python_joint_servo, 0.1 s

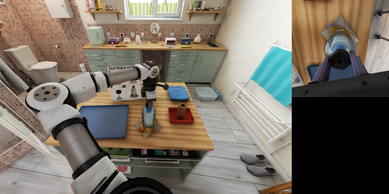R joints -47 108 88 108 72 86 -155, 706 -73 216, 0 0 -100, -100 -8 0, 43. Torso joints 617. Base. Head -6 40. Camera 254 -8 658, 76 -8 -64, -10 -100 0
arm.servo_j([-0.813, 1.893, 1.541, 1.877, 1.254, 1.502, -2.711])
arm.gripper.move(0.043)
torso.move(0.617)
base.move(0.000, 0.000, 0.000)
head.move(-0.100, 0.698)

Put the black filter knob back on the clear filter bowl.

arm.servo_j([-0.813, 1.883, 1.539, 1.878, 1.262, 1.506, -2.635])
arm.gripper.move(0.033)
head.move(-0.102, 0.699)
